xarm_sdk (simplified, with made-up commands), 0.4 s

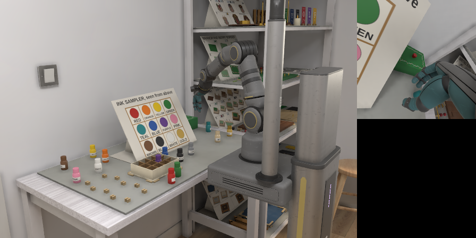R 507 -210 171, 0 0 -100, 84 -55 0, 34, tips 13 16 105, 18 62 105, 3 63 106. Base. Camera -504 1159 559, 62 -74 -25, -77 -64 -2
arm.set_servo_cartesian([507.1, -210.4, 170.7, -179.8, -0.1, 56.9])
arm.set_gripper_position(362)
arm.move_thumb(12.7, 15.8, 104.7)
arm.move_index(18.1, 62.4, 105.2)
arm.move_middle(3.1, 63.0, 105.6)
base.move(0.0, 0.0, 0.0)

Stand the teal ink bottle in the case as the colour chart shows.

arm.set_servo_cartesian([531.6, -311.6, 120.2, -180.1, -0.2, 48.7])
arm.set_gripper_position(366)
arm.move_thumb(12.7, 15.9, 104.7)
arm.move_middle(3.2, 63.1, 105.6)
